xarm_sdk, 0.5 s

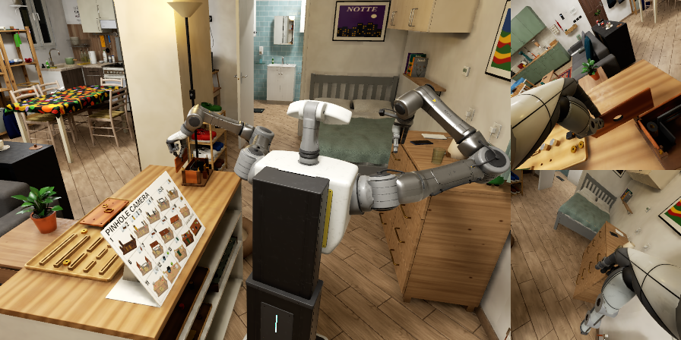R 546 -238 327, 0 0 -100, 100 0 0, 104, tips 9 -10 133, 25 112 135, 7 113 135, -11 113 131. L 261 721 206, 5 4 -100, 34 -94 -2, 0, tips 17 -42 133, 18 -57 135, 7 -49 67, -11 -46 60. Base. Camera -877 -262 808, 81 40 -42, 44 -90 0
right.set_servo_cartesian([546.2, -237.9, 326.9, -179.9, 0.1, 90.0])
right.set_gripper_position(850)
right.move_thumb(8.8, -10.0, 133.1)
right.move_index(24.9, 112.2, 134.9)
right.move_middle(6.5, 112.7, 135.3)
right.move_ring(-11.4, 113.1, 131.3)
left.set_servo_cartesian([261.0, 720.9, 206.3, -179.0, -3.5, 20.0])
left.set_gripper_position(0)
left.move_thumb(17.2, -41.6, 133.2)
left.move_index(18.3, -57.0, 134.8)
left.move_middle(7.0, -48.5, 67.5)
left.move_ring(-10.7, -46.2, 60.0)
base.move(0.0, 0.0, 0.0)

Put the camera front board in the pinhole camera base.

right.set_servo_cartesian([546.2, -238.3, 326.8, -179.8, 0.1, 90.0])
left.set_servo_cartesian([381.8, 698.3, 204.9, -178.8, -4.4, 20.9])
left.set_gripper_position(1)
left.move_thumb(22.2, -71.6, 119.1)
left.move_index(23.7, -27.7, 118.5)
left.move_middle(7.0, -48.3, 67.8)
left.move_ring(-10.6, -45.4, 60.7)
base.move(0.1, 0.0, 0.0)
